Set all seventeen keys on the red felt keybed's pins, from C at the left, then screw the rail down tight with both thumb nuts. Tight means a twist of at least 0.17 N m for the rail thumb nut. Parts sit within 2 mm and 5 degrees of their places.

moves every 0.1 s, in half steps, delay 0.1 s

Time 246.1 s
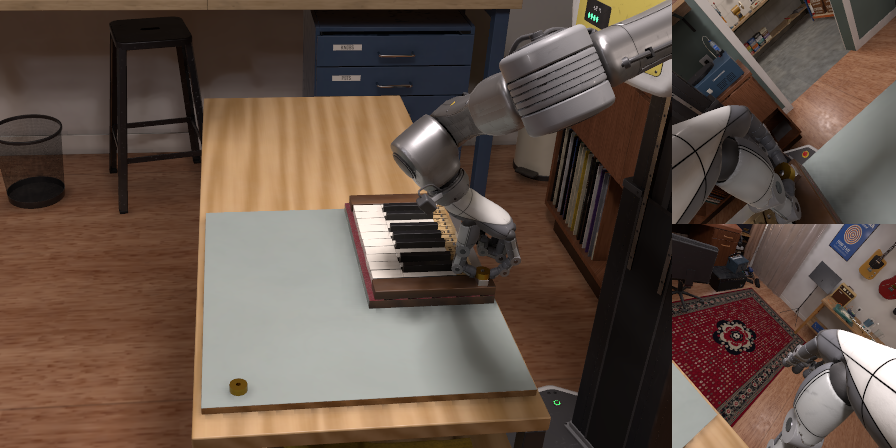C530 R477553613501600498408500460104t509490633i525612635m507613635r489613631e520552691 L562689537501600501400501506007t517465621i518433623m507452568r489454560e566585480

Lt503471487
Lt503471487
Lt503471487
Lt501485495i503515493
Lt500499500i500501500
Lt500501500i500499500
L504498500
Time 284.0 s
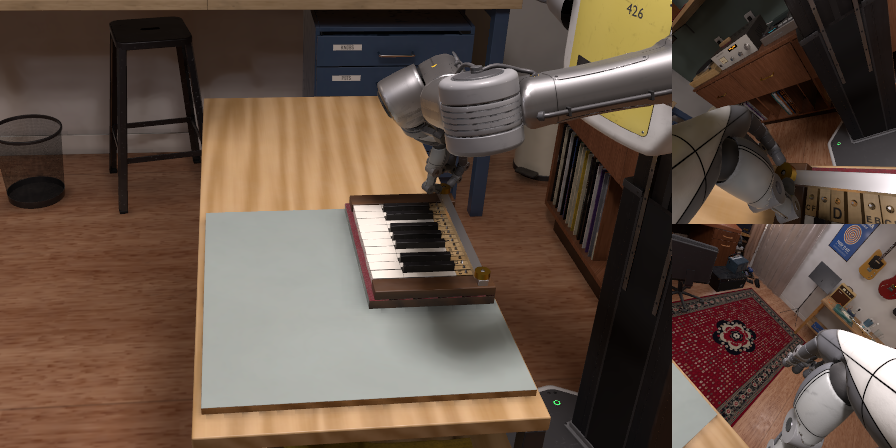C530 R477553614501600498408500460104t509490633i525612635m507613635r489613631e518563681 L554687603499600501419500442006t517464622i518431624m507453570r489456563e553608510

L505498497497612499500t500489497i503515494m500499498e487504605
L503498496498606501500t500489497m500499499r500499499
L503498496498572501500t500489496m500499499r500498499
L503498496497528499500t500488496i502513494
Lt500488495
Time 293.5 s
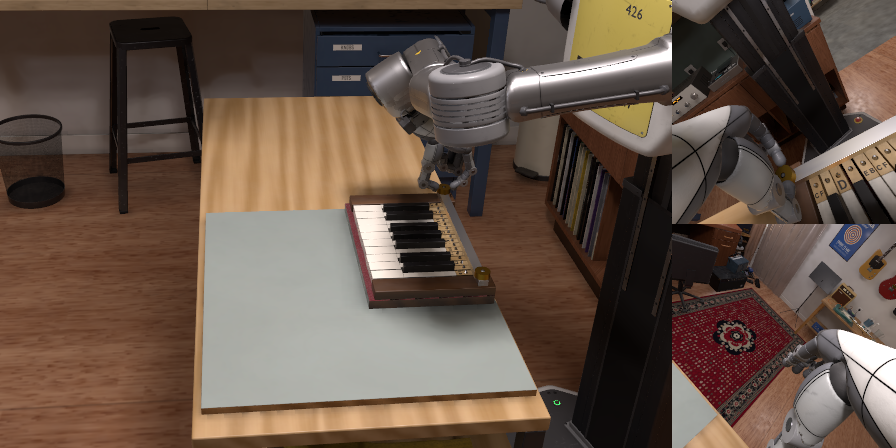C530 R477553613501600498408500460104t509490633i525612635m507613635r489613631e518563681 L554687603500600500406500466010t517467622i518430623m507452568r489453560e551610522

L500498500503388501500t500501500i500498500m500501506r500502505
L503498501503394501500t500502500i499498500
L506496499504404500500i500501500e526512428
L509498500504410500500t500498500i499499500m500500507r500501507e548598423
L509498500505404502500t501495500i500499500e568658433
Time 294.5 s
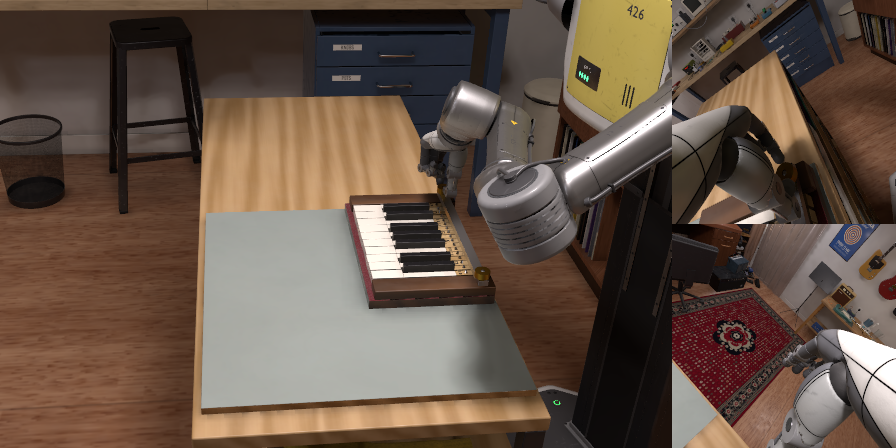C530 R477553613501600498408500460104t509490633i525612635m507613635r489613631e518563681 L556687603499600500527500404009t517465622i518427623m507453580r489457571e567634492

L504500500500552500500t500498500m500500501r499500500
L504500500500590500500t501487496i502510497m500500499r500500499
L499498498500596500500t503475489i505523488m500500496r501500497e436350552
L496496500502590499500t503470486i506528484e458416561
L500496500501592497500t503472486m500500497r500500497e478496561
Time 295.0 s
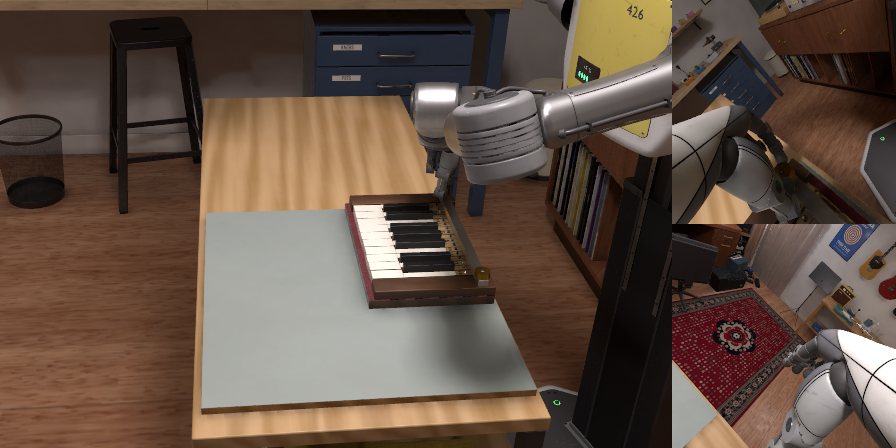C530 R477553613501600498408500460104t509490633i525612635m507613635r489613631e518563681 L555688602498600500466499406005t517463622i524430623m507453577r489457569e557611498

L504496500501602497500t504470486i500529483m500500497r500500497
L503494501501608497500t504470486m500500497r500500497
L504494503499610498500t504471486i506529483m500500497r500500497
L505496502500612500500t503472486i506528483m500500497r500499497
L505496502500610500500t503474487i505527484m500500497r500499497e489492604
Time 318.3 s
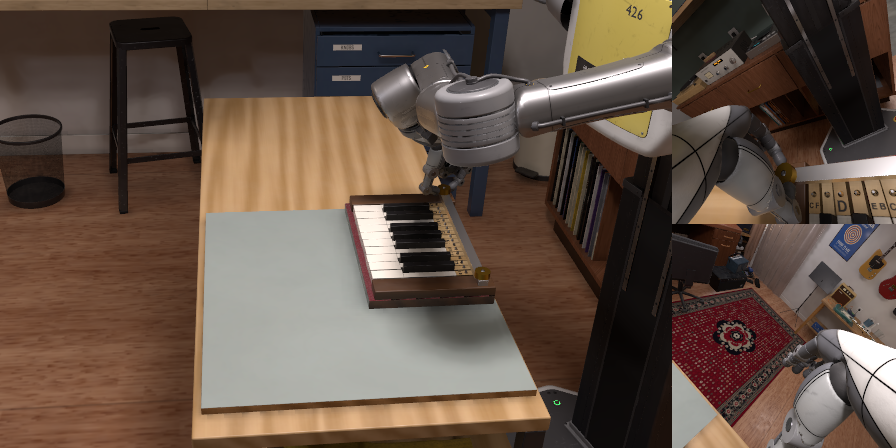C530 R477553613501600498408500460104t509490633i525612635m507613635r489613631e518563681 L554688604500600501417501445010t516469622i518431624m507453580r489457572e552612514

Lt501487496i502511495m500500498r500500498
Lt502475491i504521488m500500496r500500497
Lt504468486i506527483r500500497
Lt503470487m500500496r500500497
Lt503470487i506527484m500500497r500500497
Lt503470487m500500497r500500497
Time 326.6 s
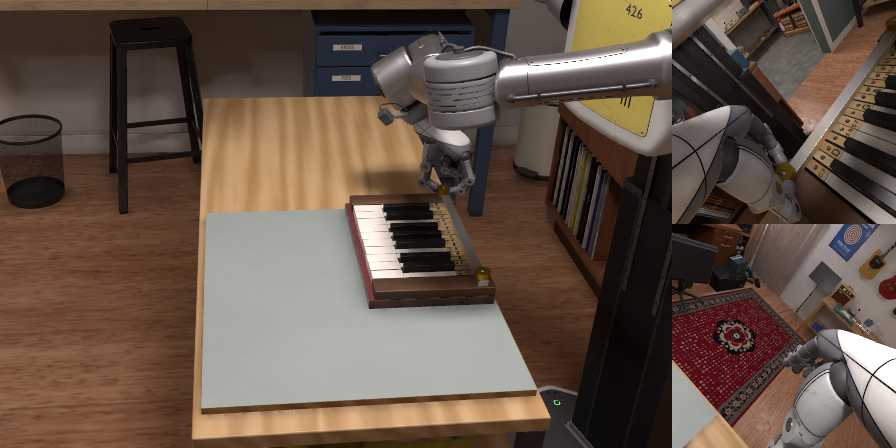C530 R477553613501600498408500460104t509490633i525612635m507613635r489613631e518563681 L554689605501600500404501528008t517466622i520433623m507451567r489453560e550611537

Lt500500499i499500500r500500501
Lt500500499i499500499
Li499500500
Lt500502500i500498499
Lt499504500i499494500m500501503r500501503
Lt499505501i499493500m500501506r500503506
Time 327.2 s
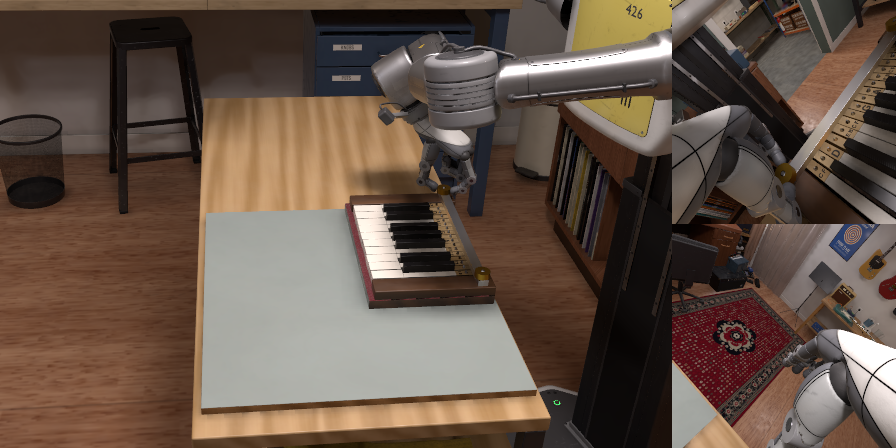C530 R477553613501600498408500460104t509490633i525612635m507613635r489613631e518563681 L554689605501600500404501528013t516470622i518431623m507452568r489453560e550611537

Lt499503501i499496501m500500506r500503507
Lt500501500m500500507r500502507
Lt500499500m500500506
Lr500500503
Lm500500503
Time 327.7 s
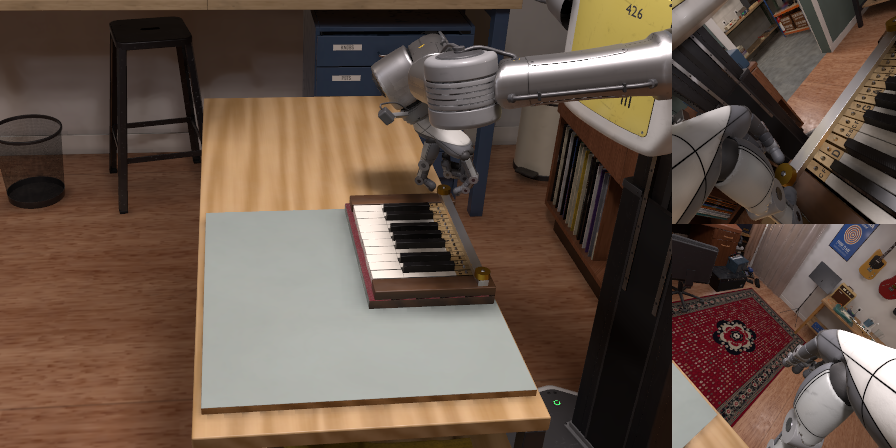C530 R477553613501600498408500460104t509490633i525612635m507613635r489613631e518563681 L554688605501600500404501528018t516473622i517425624m507453578r489457570e550610537

Lr500500501
L502498499500494500500
L502498499500468500500
L504500498500438500500
L504500498500426500500e505508434
L504498498503424501500
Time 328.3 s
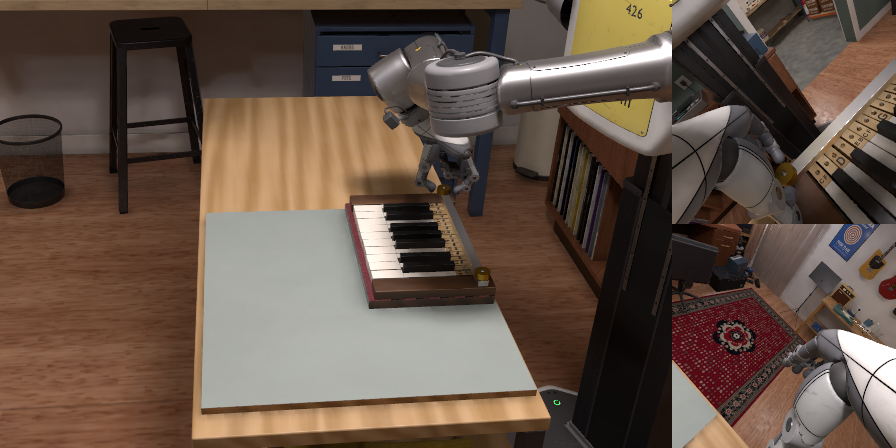C530 R477553614501600498408500460104t509490633i525612635m507613635r489613631e518563681 L554689605501600500400501504017t516473622i517425624m507453580r489457571e550612531

L502496499503424501500
L502496499502428499500t500498500i500502500e512502431
L502498499502454499500t500496499i500504499m500500499
Lt500499500i500502500m499500500
hold
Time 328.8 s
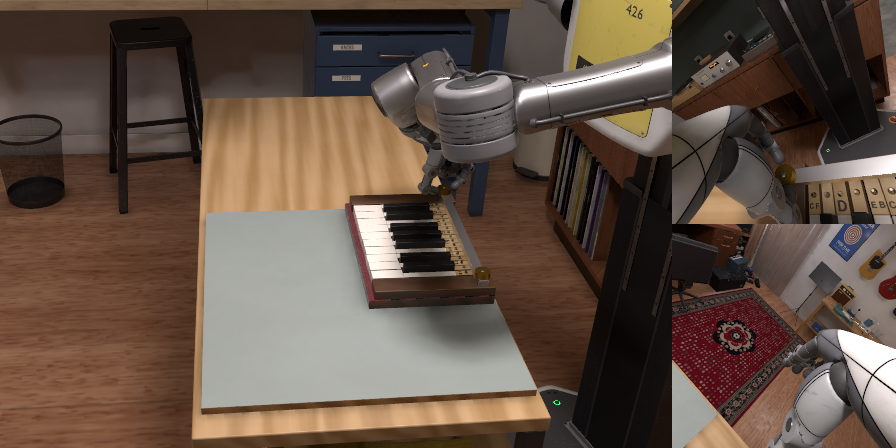C530 R477553613501600498408500460104t509490633i525612635m507613635r489613631e518563681 L554688604500600500416501445015t516471622i517427624m507453580r489457571e552612515

hold
hold
Lt501497500i501504500
Lt501495500i501505500
L502500499i501505500
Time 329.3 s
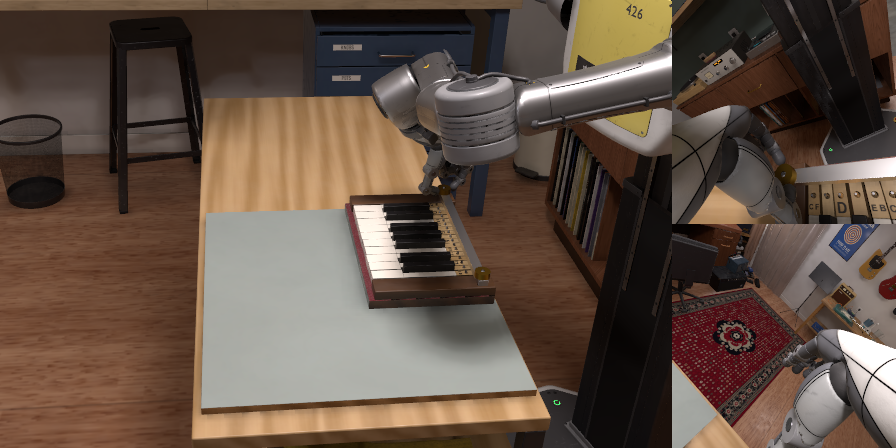C530 R477553613501600498408500460104t509490633i525612635m507613635r489613631e518563681 L554689604500600501417501445013t516470622i518429624m506453580r489457571e552612514

Lt500501500i500506500
Lt501494498i501506497
Lt502482494i503517491m501500497r500500497
Lt502476491i504521488
Lt501482494i502515492m500500496r500500497
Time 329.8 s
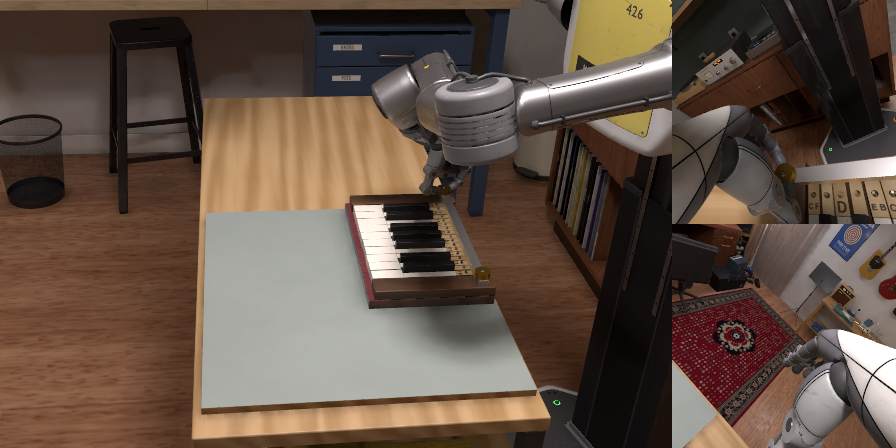C530 R477553613501600498408500460104t509490633i525612635m507613635r489613631e518563681 L554689604500600501417501445008t517468622i519434623m507453578r489457569e552612514

Lt501486496i502513495m500500497r500500497
Lt501486496m500500497r500500497
Lt501486496i502513494m500500497r500500497
Lt501486496i502513494m500500497r500499497
L504498498500508500500t501486496m500500497r500499497
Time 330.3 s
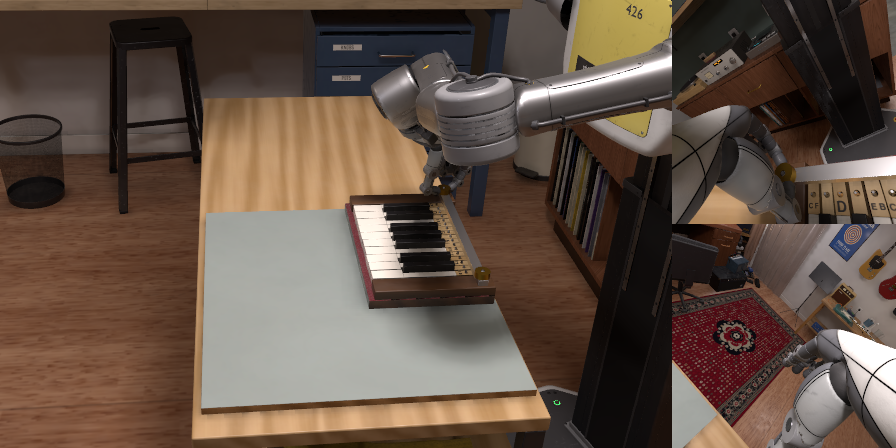C530 R477553613501600498408500460104t509490633i525612635m507613635r489613631e518563681 L554689604500600501417501445008t517467622i518433623m507453573r489456565e552612514

L504498498500524500500t501486496m500500497r500499497
L504498500500534500500t501486496m500500497
L504498500500538500500t501484495i503515493m500499497r500499498e493498541
L504498500500538500500t501484495
L504498500499538503500t501481493i503517491m500499499r500498499
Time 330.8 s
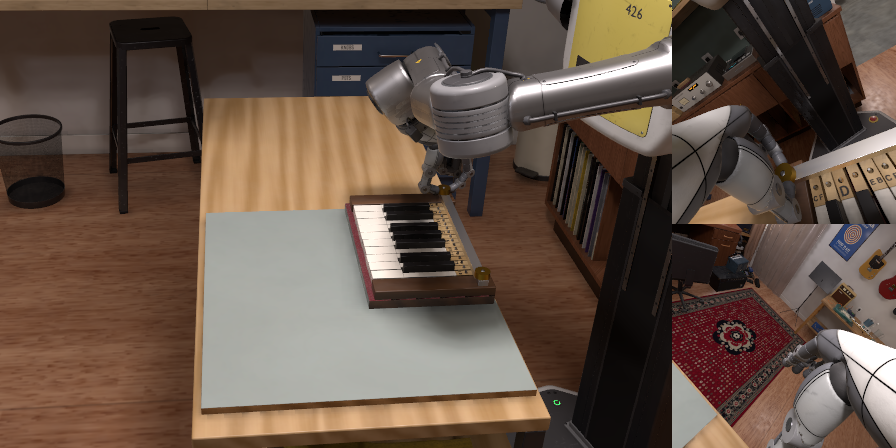C530 R477553613501600498408500460104t509490633i525612635m507613635r489613631e518563681 L554689604501600501405501468008t517467622i519433623m507452569r489455561e551612520

L504498498499538503500t502478492i503520489
L504498498500538500500t502476490i504522487
L504498498500538500500t503473489i504525486
L504498498498538501500t503471487i502526483e497492541
L504496500498538501500t503471487
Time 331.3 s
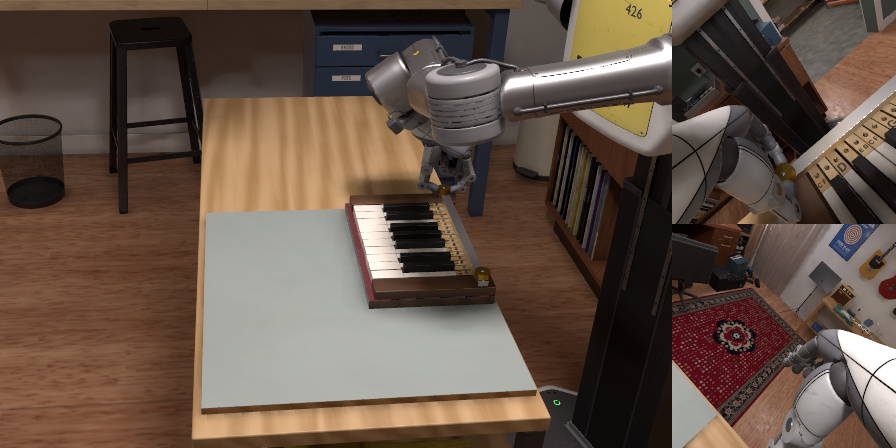C530 R477553613501600498408500460104t509490633i525612635m507613635r489613631e518563681 L554689605501600501400501504008t517467622i518434623m507452568r489453560e550613529

L504496500498538501500t503471487i506526484
L504496500498530501500t503471487
L504496500501514502500t503470487
L504496500501504502500t503470487i506527483
Lt503470487
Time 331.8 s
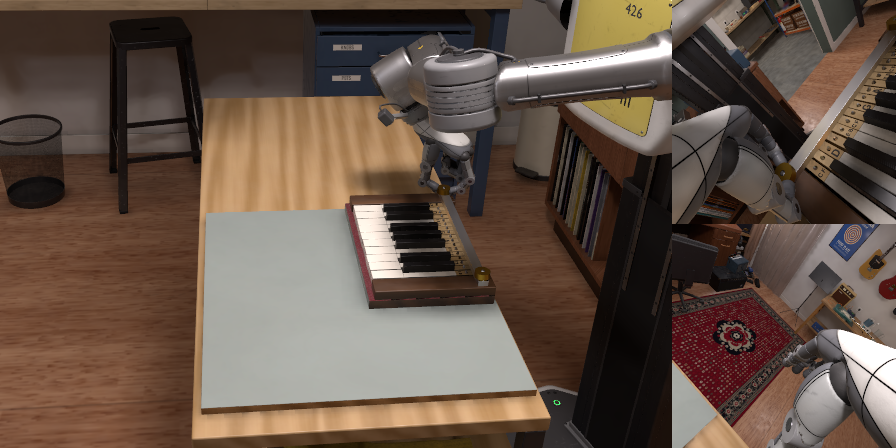C530 R477553613501600498408500460104t509490633i525612635m507613635r489613631e518562681 L554689605501600501404501528007t517466621i518434623m507452568r489453560e550611536

Lt503470487
Lt501484495i503515493
Lt500500499i500501500
Lt500501500i500499500
hold
Lt500499500
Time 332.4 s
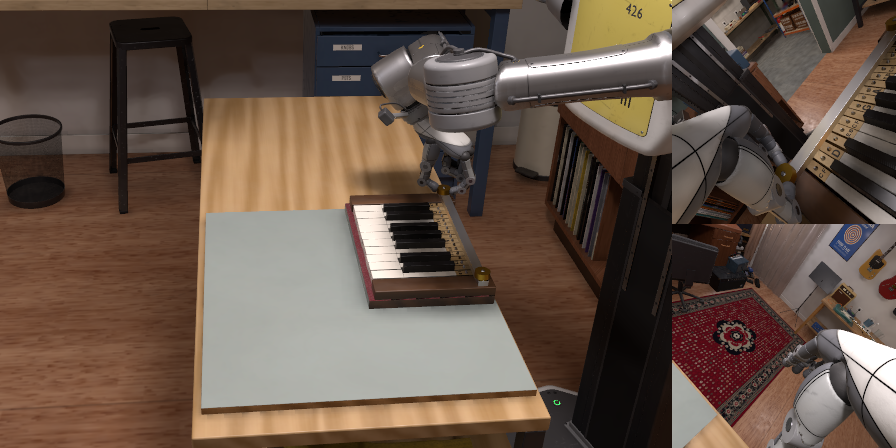C530 R477553613501600498408500460104t509490633i525612635m507613635r489613631e518562681 L554689605501600500404501528010t517469622i518433624m507452568r489453560e550611537

Lt500500499i500499500
Lt499504499i499495499m500500501
L502498499t499505500i499493500m500501506r500502505
Lr500503507
Lt500501501i500498501m500500507r500503507
Lm500500506r500501506
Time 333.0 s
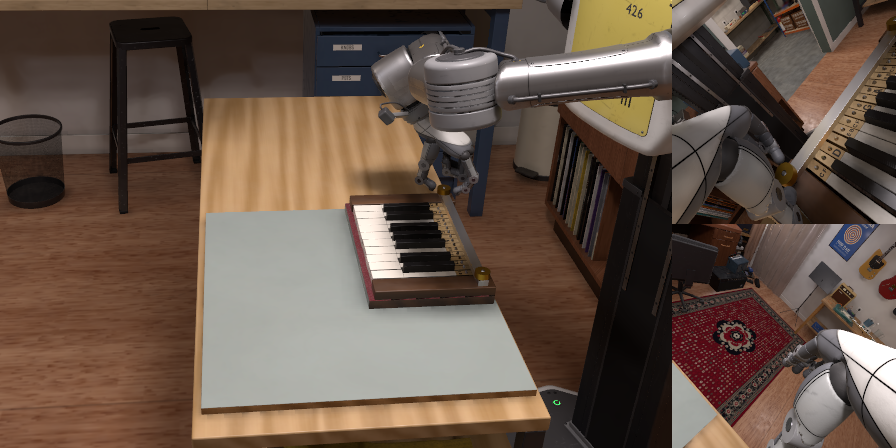C530 R477553613501600498408500460104t509490633i525612635m507613635r489613631e518563681 L554689606501600501404501528018t516474622i517425623m507453574r489456566e550611537

Lm500500505
Lm500500503r500500503
Lm500500502
hold
L504498498500482500500
L502498499500452500500e500504462
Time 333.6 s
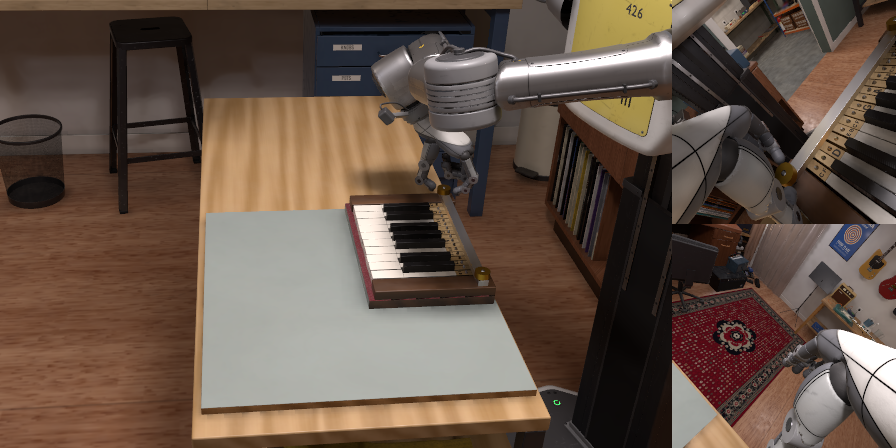C530 R477553613501600498408500460104t509490633i525612635m507613635r489613631e518562681 L554689606501600501404501528018t516473622i518426624m507453580r489457571e550611537

L502498499500430500500
L503498496500424500500
L503498496502424499500e508504428
L504498498503422501500
L504498498503440501500t500499500i500501500
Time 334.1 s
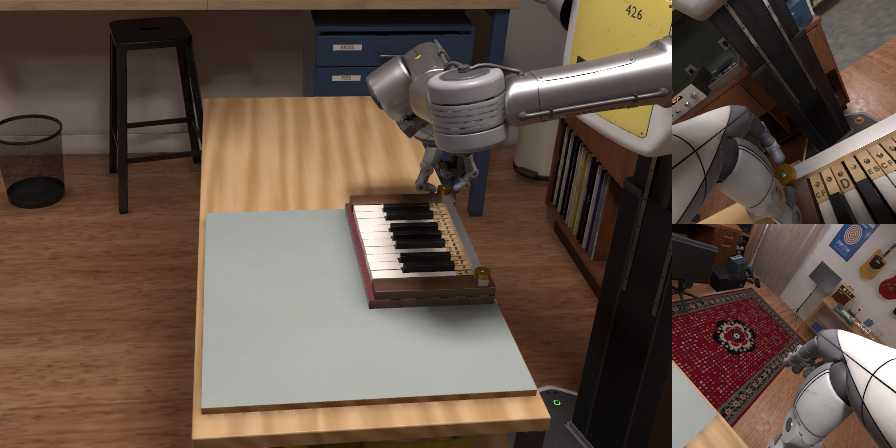C530 R477553613501600498408500460104t509490633i525612635m507613635r489613631e518563681 L554689604501600500405501469018t516473622i518426624m507453580r489457571e551612522

L501498497502472499500t500495499i500505498m500500499r500500499
L501498497502492499500t500499500i500502500m499500500r500500501
Lt500497499i500504499m500500499r499500500
Lt500500501i500499501m500500501r500500501
hold
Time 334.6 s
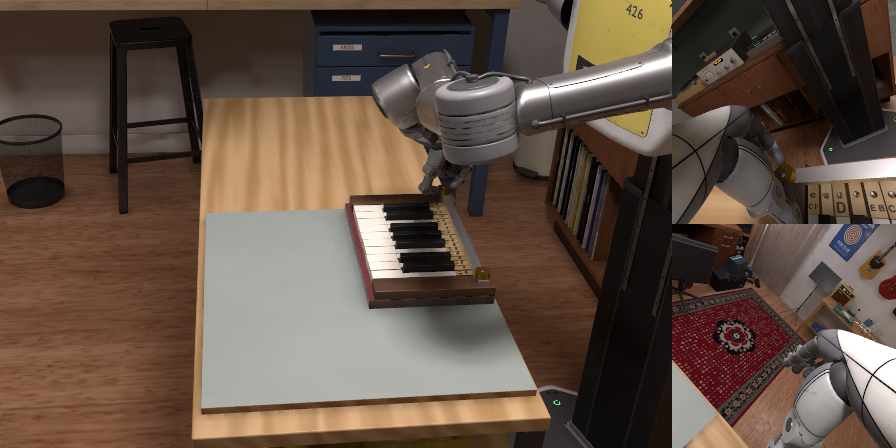C530 R477553614501600498408500460104t509490633i525612635m507613635r489613631e518563681 L554688604500600501417501444014t516471622i518429623m506453580r489457571e552612514

Lt500498501i500502501m500500501
Lt501495500i500505500
Lt501494500
Lt500499500i501506500
Lt501488496i502511495m500500498r500500498
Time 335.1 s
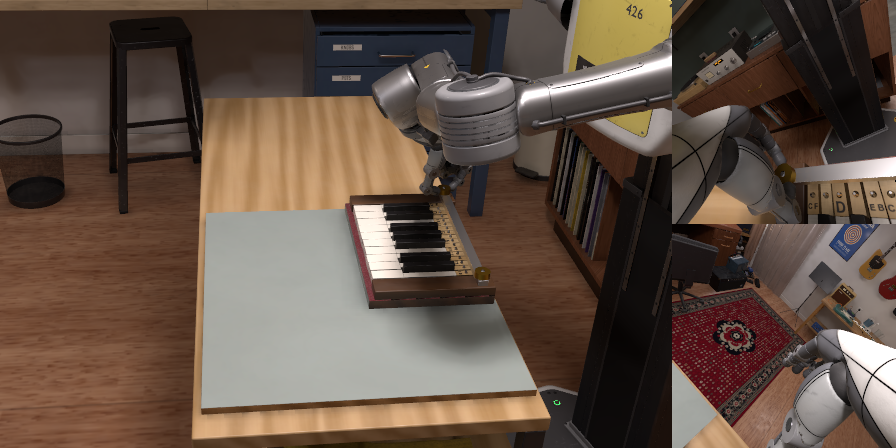C530 R477553613501600498408500460104t509490633i525612635m507613635r489613631e518563681 L554688604500600501417501444010t517468623i518431624m507453580r489457572e552612513

Lt502477490i504521488m500500496r500500497
L502500499t504470486i506526483r500500497
Lt503472487i505524485m500500497r500500497
Lt503470487i505526484m500500497r500500497
Lt503469487i506527484m500500497r500500497
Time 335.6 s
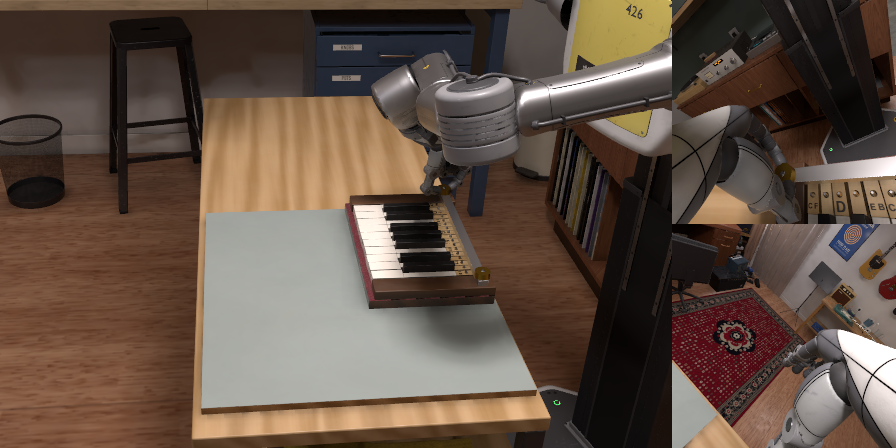C530 R477553613501600498408500460104t509490633i525612635m507613635r489613631e518563681 L554689604500600501417501444007t517466622i519434623m507453576r489457568e552612514

Lt503471488i505526485m500500497r500500497
Lt503474489i504524486m500500497r500499497
L502496499500508500500t503472488i505525485m500500497r500499497
L503498501500524500500t503470487i506527484m500500497r500499497
L504498500500534500500t503473488i505525485m500500497r500499497
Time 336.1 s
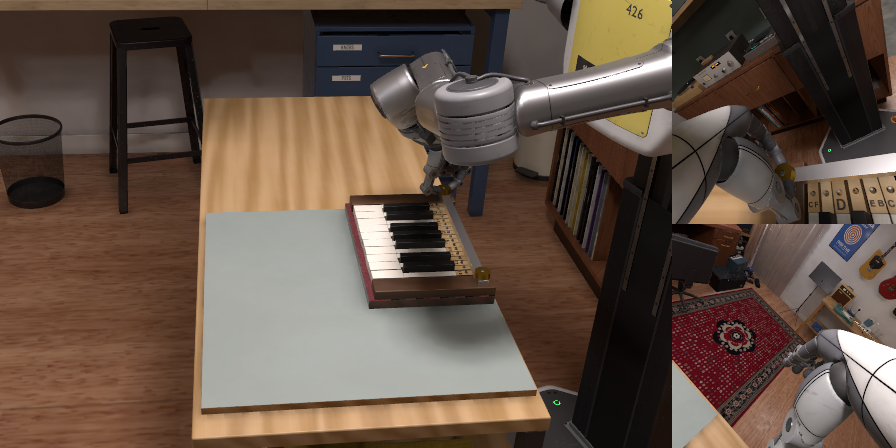C530 R477553613501600498408500460104t509490633i525612635m507613635r489613631e518563681 L554689604501600501414501449007t517466622i519433623m507453571r489456563e552612514

L504496500500538500500t503474489i505524486m500499498e493498541
L504496500498538501500t503472488i505526485m500499498r500499499
L504498500499538503500t503472488m500499499r499498499
L504498498501540502500t503472488
L504496498500540500500t503472488
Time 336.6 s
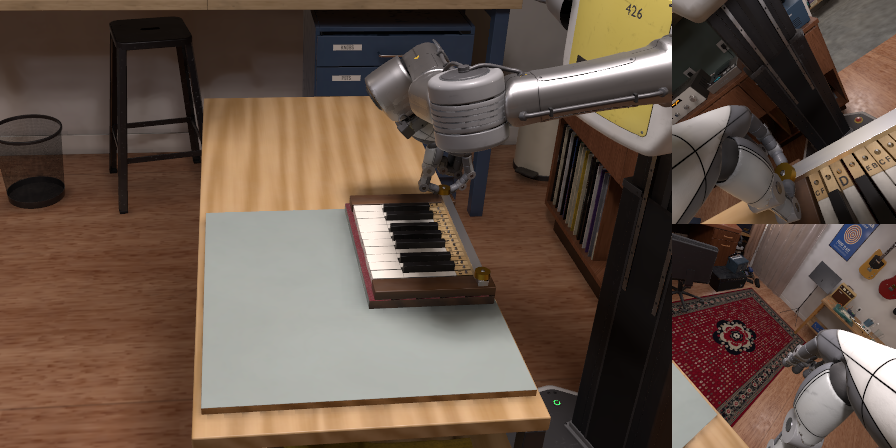C530 R477553614501600498408500460104t509490633i525612635m507613635r489613631e518563681 L554689605501600501402501482007t517466622i519434623m507452568r489453560e551612523

L504496498498538501500t503472488
L504498498498538501500t503472488e496488539
L504498498500538500500t503472488
L504498498500538500500t503473488i504525485
L504496498499530503500t503473488
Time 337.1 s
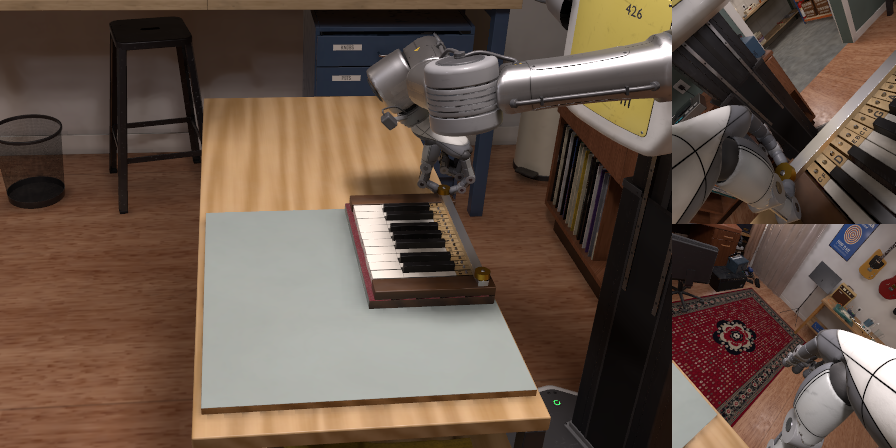C530 R477553614501600498408500460104t509490633i525612635m507613635r489613631e518563681 L554689605502600501402501518007t517466622i519433623m507452568r488453560e550611533

L504496498499516503500t503473488
Lt503473488
L504498498500500500500t503473488
Lt503473488
L504496498t501486496i502514494
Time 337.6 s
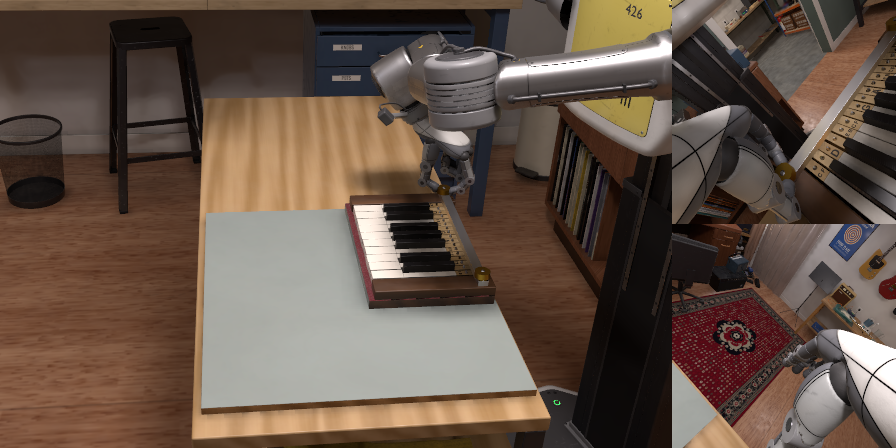C530 R477553613501600498408500460104t509490633i525612635m507613635r489613631e518563681 L554689605501600500404501527007t517466622i519433623m507452568r488453560e550611536

Lt500500501i500501500
Lt500501500i500499500
hold
Lt500500499i500500499
Lt500500499i500499499
Lt500504499i500495499m500500501
Lt499505500i499494500m500501506r500502505
Lt499505500r501503507
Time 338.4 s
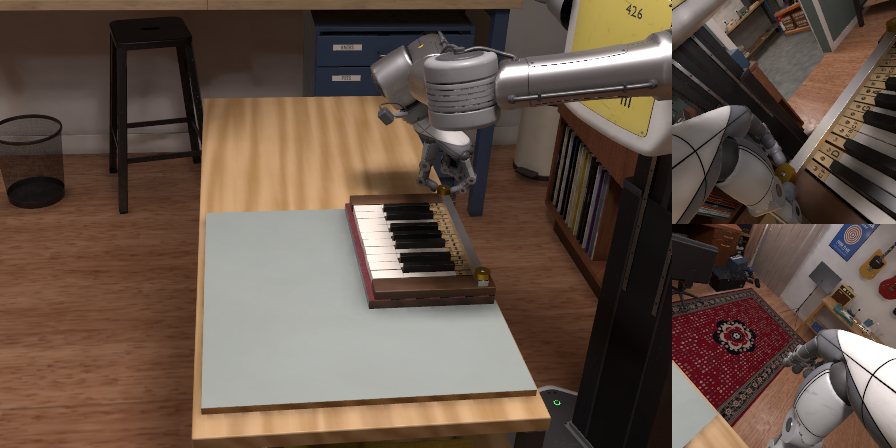C530 R477553613501600498408500460104t509490633i525612635m507613635r489613631e518563681 L554688605501600500404501528012t516469622i519430623m507452568r488453560e550611536

Lt500502501i499498501m500500506r500501507
Lm500500506r500501506
Lt500499500i500501500m500500506r500501505
hold
hold
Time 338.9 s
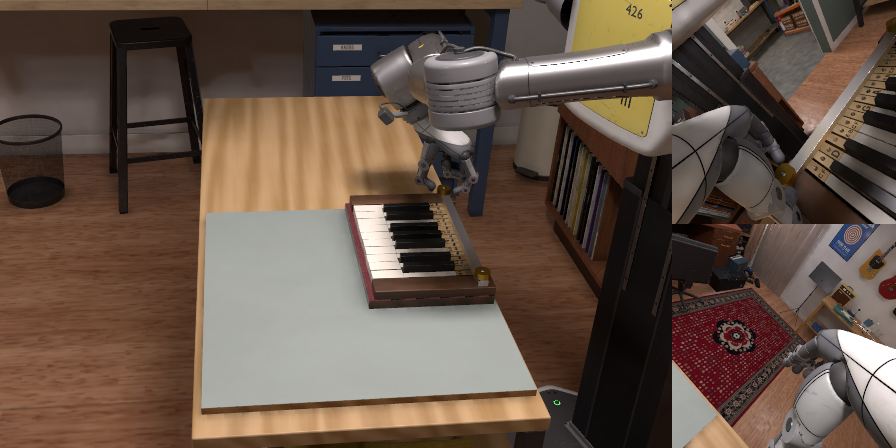C530 R477553613501600498408500460104t509490633i525612635m507613635r489613631e518563681 L554688605501600500404501528018t516473622i517425624m507453578r489456570e550611536

L502498499500468500500
L502498499500436500500e502508448
L503498496500424500500
L503498496500422500500
L504498498503422501500e509502425
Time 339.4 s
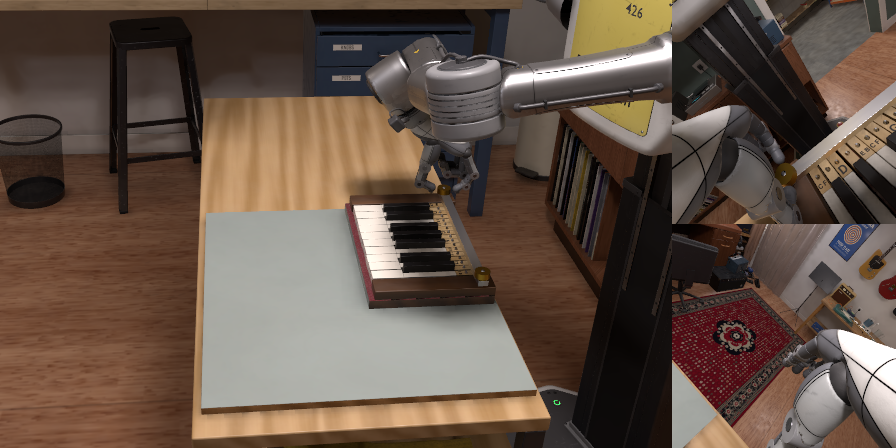C530 R477553613501600498408500460104t509490633i525612635m507613635r489613631e518562681 L554688605501600500400501490017t516473622i518426623m507453580r489456571e550612527

L502498499503428501500t500499500i500502500
L503498501502454499500t500498500
L501500502t500493499i501507498m500500498r500500498
Lt500499500i500501500m500500501r500500501
L502500499r500500501
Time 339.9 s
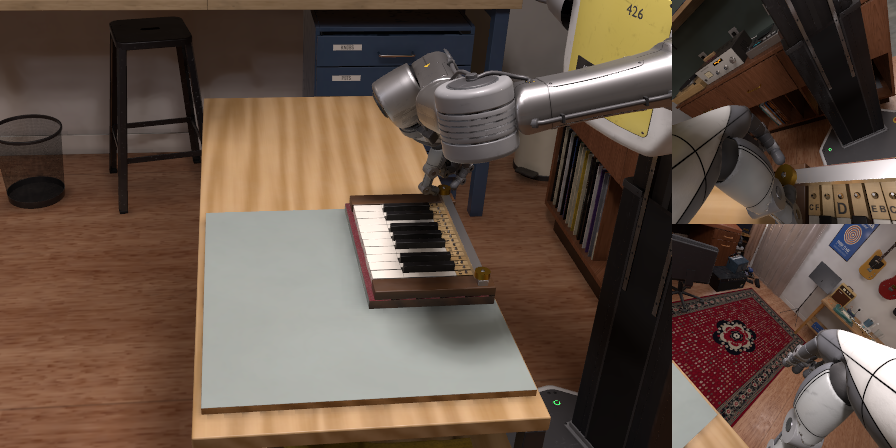C530 R477553613501600498408500460104t509490633i525612635m507613635r489613631e518563681 L554688604500600501417501444014t516471622i518429623m507453579r489456571e552612514

hold
Li500503500
Li501505500
hold
Li501505500
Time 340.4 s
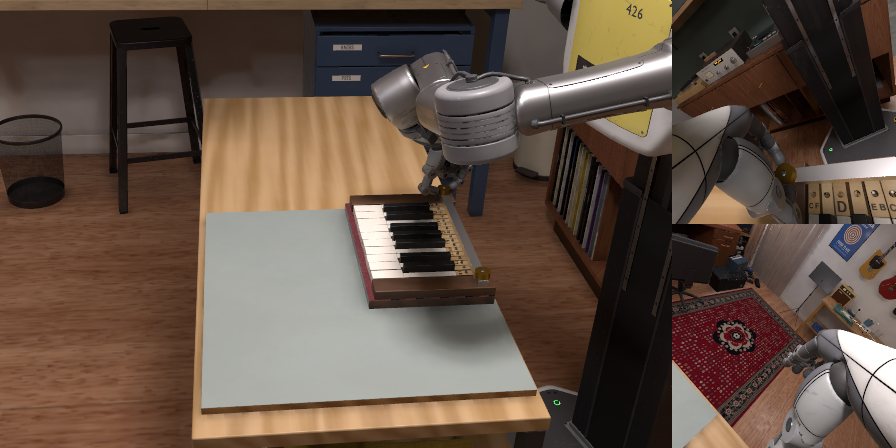C530 R477553613501600498408500460104t509490633i525612635m507613635r489613631e518563681 L554689604501600501417501444013t516471622i518431623m507453580r489456572e552612514

Lt501489497i502510495m500500498r500500498
Lt502478493i504520489m500500496r500500497
Lt503470488i505527482r500500497
Lt502475490i502524485m500500497r500500497
Lt503473489i500526484m500500497r500500497
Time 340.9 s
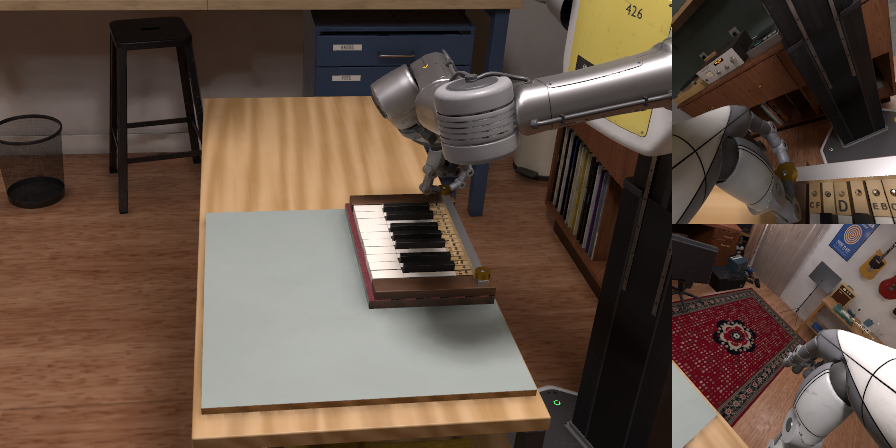C530 R477553614501600498408500460104t509490633i525612635m507613635r489613631e518563681 L554689604501600501417501444007t517466621i523434623m507453577r489456569e552612514

Lt502476490i502524486m500500497r500500497
Lt502475490i503525485m500500497r500499497
Lt503473488i504526484m500500497r500499497
L502498499500508500500t503473488m500500497r500499497
L502498499500522500500t503473488i504525484m500500497r500499497
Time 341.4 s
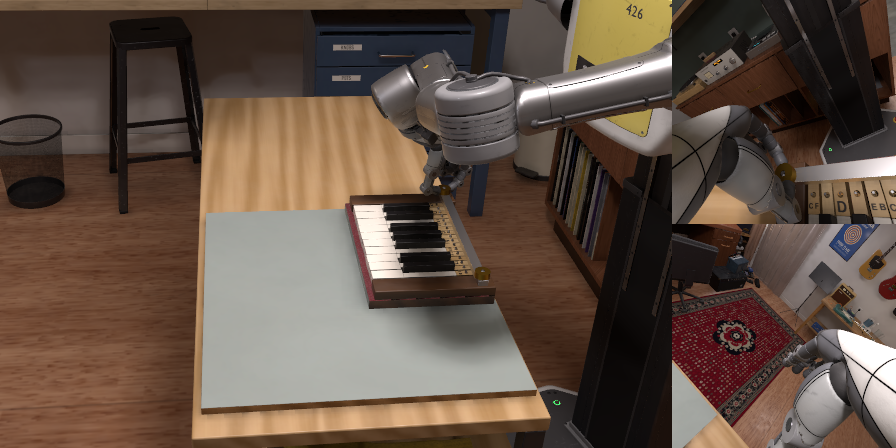C530 R477553613501600498408500460104t509490633i525612635m507613635r489613631e518563681 L554689604501600501416501445007t517467621i520434622m507453572r489455564e552612514

L502498499501534502500t503473489m500500497r500499497
L503498501501538502500t502475490i504524486m500499497e494500538
L503496501500538500500t503475490r500499499
L503496501500538500500t503473489i505526485m500499499
L503498501500540500500t503473488i505526484
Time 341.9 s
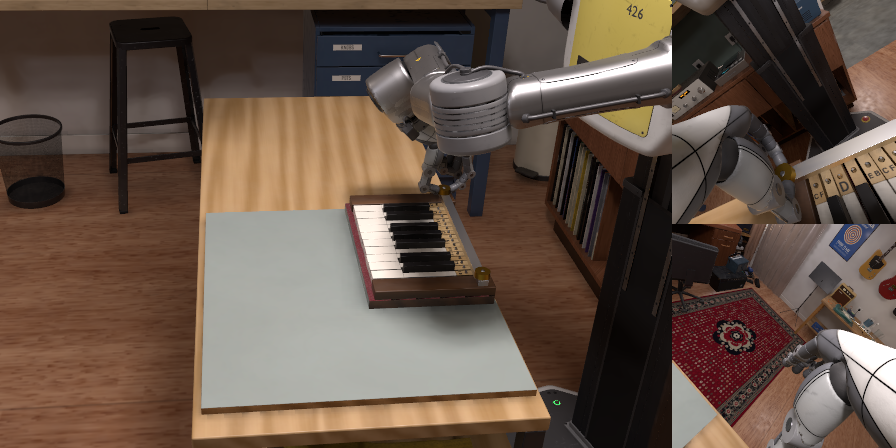C530 R477553613501600498408500460104t509490633i525612635m507613635r489613631e518563681 L554689604501600501403501474008t517467621i519434623m507452568r489454560e551612522

L503498501500540500500t503473489
L504498503500540500500t503473489e496494544
L504498503500540500500t503473489
L504498503500540500500t503473489
L504498503501542502500t503473488
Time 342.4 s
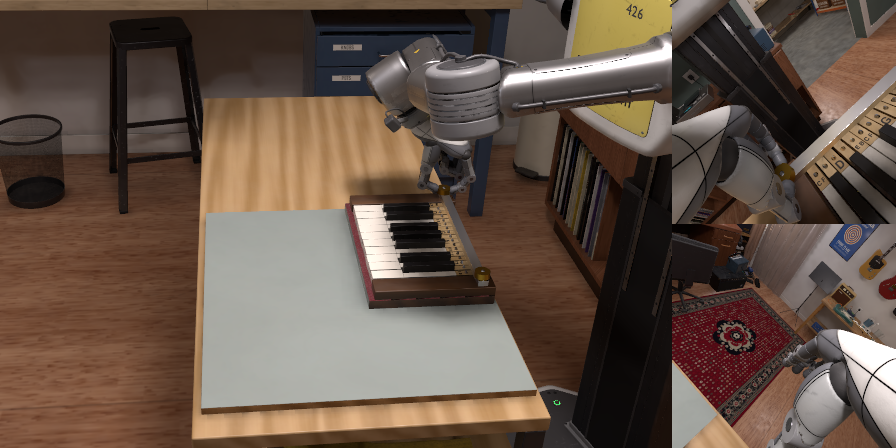C530 R477553613501600498408500460104t509490633i525612635m507613635r489613631e518563681 L554689605501600501400501509008t517466621i518434623m507451568r489454560e550612531

L504498503501534502500t503474488
Lt503474489i506526484
L503498501500506500500t503474489
Lt502474489
Lt502474488i506527483
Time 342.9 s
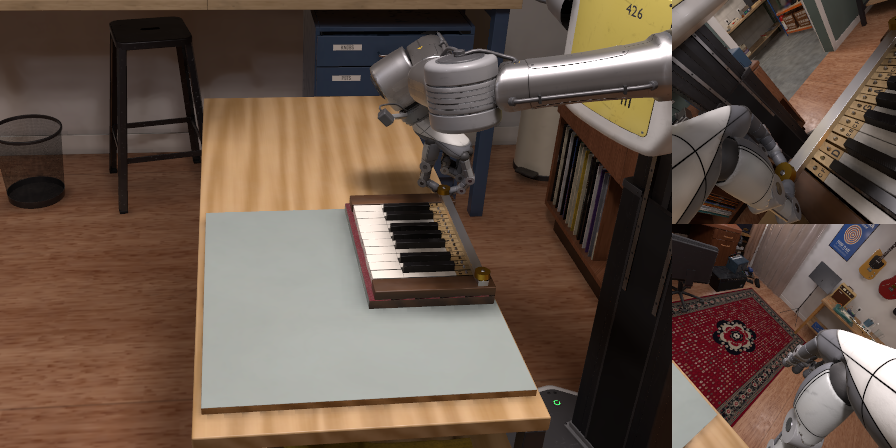C530 R477553613501600498408500460104t509490633i525612635m507613635r489613631e518563681 L554689605502600501404501526008t517466621i518433623m507451568r489454560e550612536

Lt501486495i503515493
Lt500500501i500501500
L504496500t500501500i500500501
Li500500499
Lt500500499i500500499
Lt500500499i500499499
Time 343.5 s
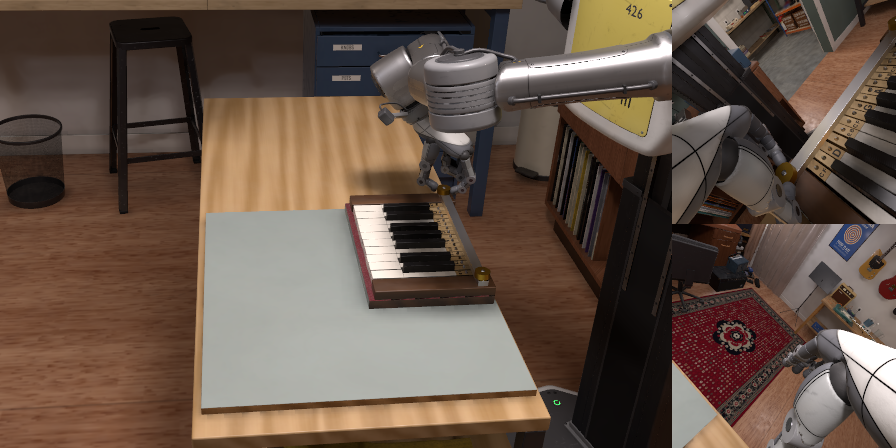C530 R477553614501600498408500460104t509490633i525612635m507613635r489613631e518563681 L554689606501600501404501527011t517469622i518431623m507451568r489454560e550611536

Lt499504500i499496500m500500501
Lt499505500i499494500m500501506r500502505
Lm500502508r500501506
Lt500501500i500498500m500502508r500501506
Lm500500506r500501506
Lt500499501m500499504
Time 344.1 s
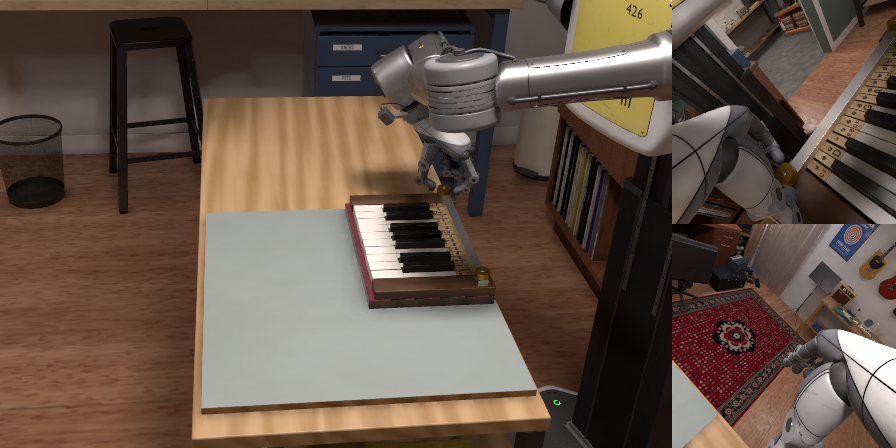C530 R477553613501600498408500460104t509490633i525612635m507613635r489613631e518563681 L554689606501600501404501528018t516474621i517425623m507454575r489455566e550611536

Lr500501503
Lm500500502r500500502
Lr500500501
L502494499t500501500i500499501
L504484498
L504468498t499504500i499497500e496476500
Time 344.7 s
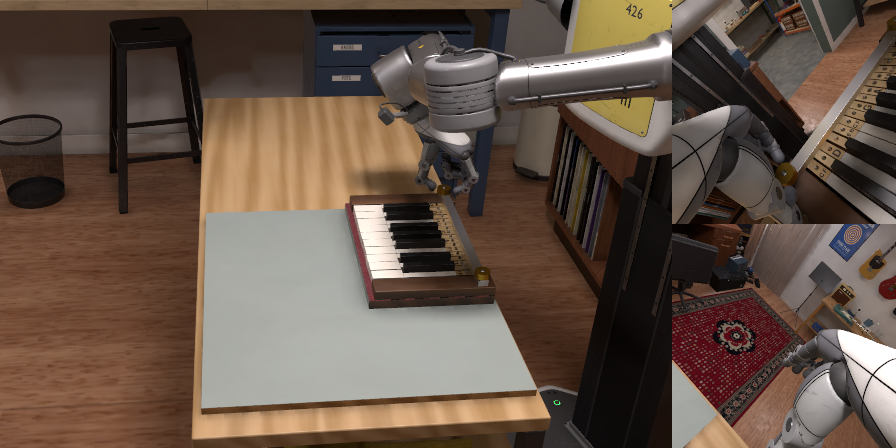C530 R477553613501600498408500460104t509490633i525612635m507613635r489613631e518563681 L554688606501600501404501528017t516473622i518425623m507453580r489456571e550611536

L504450498t499507500i499494500
L502432499t499506500
L504414498i500497500
L510416498
L519436498e497462495
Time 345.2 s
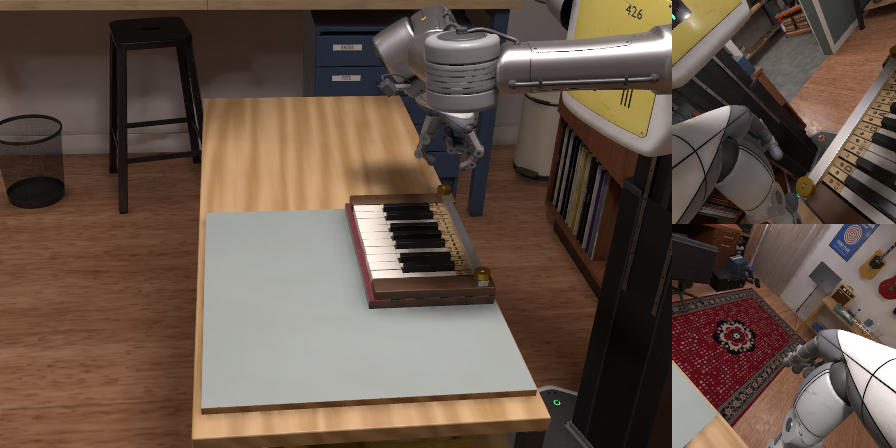C530 R477553613501600498408500460104t509490633i525612635m507613635r489613631e518563681 L554673605501600501404501527027t515480622i517419624m507453580r489456571e549602534

L523464498
L523490498
L518502496
L510502498
hold
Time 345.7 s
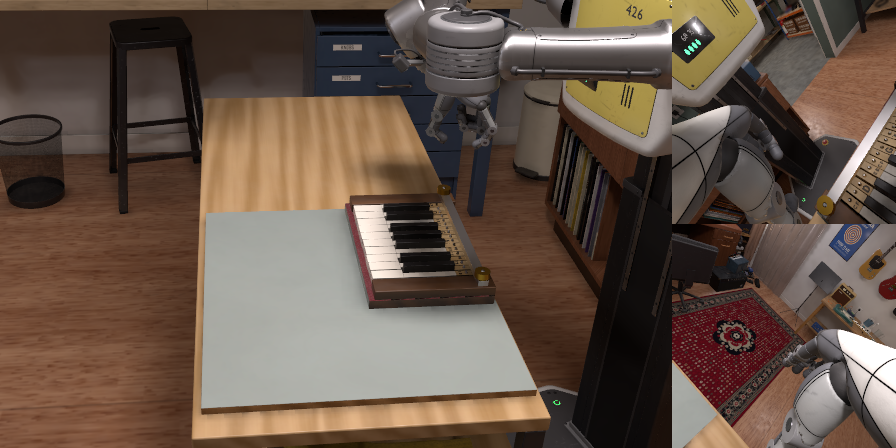C530 R477553613501600498408500460104t509490633i525612635m507613635r489613631e518563681 L559665605501600501404501528028t515480622i517419624m507453580r489456571e548596533

hold
hold
hold
hold
hold
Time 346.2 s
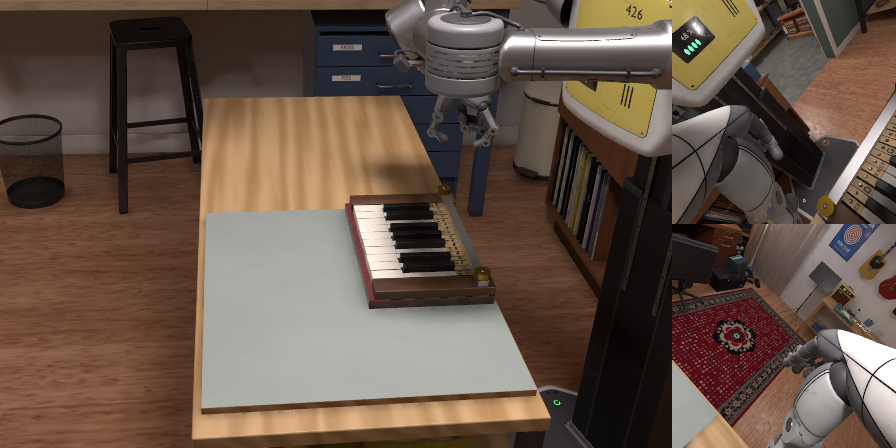C530 R477553613501600498408500460104t509490633i525612635m507613635r489613631e518563681 L559665605501600501404501528028t515480622i517419624m507453580r489456571e548597533

hold
hold
hold
hold
hold
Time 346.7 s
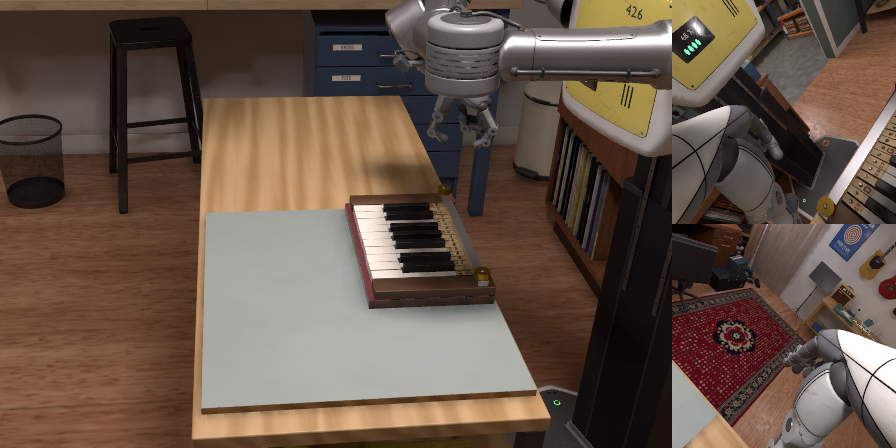C530 R477553613501600498408500460104t509490633i525612635m507613635r489613631e518563681 L559665605501600501404501528028t515480622i517419624m507453580r489456571e548597533

done
